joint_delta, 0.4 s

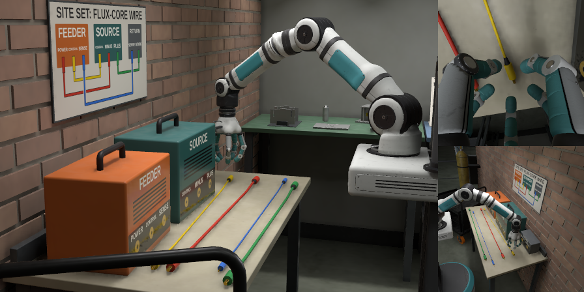R joints 28 46 77 0 57 40, 629 -299 891, 0 0 -100, 37 -93 0, 52, tips 0 -34 147, 32 -10 147, 20 28 147, -20 28 147, -32 -11 147. Torso joints 646. Base. Camera 58 1760 1359, 27 -94 -20, -96 -28 1

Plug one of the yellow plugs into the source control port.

R504522534500445496501t500500499i500500500m500500500r500500500l500500500 B500500500
